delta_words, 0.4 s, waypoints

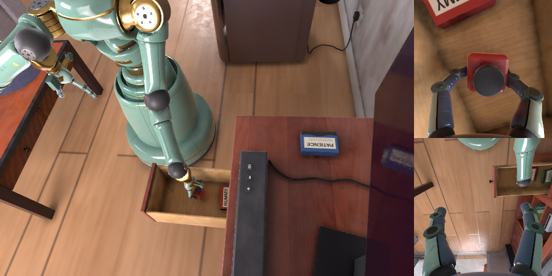R -428 522 475, 0 100 0, 99 0 -13, 83, tips 0 -50 96, 0 49 97. L -187 1024 371, 27 95 -14, -49 1 -87, 34, tips 0 26 96, 0 -18 97. Camera 1337, -13 85 51, 99 15 0

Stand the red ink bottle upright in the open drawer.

R down 26 away 2 tipaway 0 L down 26 near 2 tipnear 1 close 14t500474491i500535479
